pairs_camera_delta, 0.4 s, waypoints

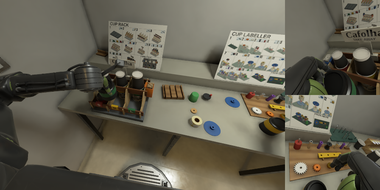R 713 87 491, -3 52 85, 80 -50 33, 76, tips 15 2 125, 23 92 126, 7 92 126, -10 40 66, -22 39 59. L -176 -41 523, 10 44 89, 57 71 -41, 53, tips 15 -1 125, 15 -94 126, 6 -45 63, -10 -42 56, -22 -41 51. Base. Head 8 50. Camera 604, 0 -64 -77

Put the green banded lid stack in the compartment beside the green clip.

R: position x=+0 y=+0 z=+0 rotation rx=+0.1 ry=+0.0 rz=-0.1 grip=+1 thumb thumb_x=+0 thumb_y=-1 thumb_z=+0 index index_x=+0 index_y=+0 index_z=+0 ring ring_x=+0 ring_y=+0 ring_z=+0 little little_x=+0 little_y=+0 little_z=+0 | L: position x=+84 y=+13 z=-15 rotation rx=+1.3 ry=+0.3 rz=-0.9 grip=-16 thumb thumb_x=+2 thumb_y=-12 thumb_z=+0 index index_x=+0 index_y=+11 index_z=+1 middle middle_x=+0 middle_y=+1 middle_z=+0 ring ring_x=+0 ring_y=-1 ring_z=-1 little little_x=+1 little_y=+1 little_z=+1 | base forward=+0 left=+0 turn_left=+0.0
